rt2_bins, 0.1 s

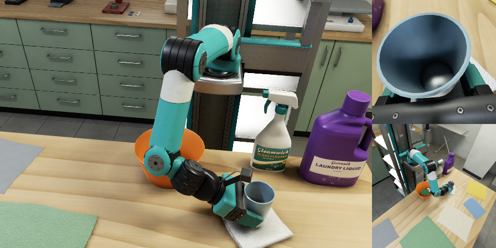R 703 3 58, 0 88 -47, 100 0 0, 68. Camera 1248 -140 694, -81 -5 -59, -9 100 4

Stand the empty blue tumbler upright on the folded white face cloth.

0 128 128 126 128 128 128 99
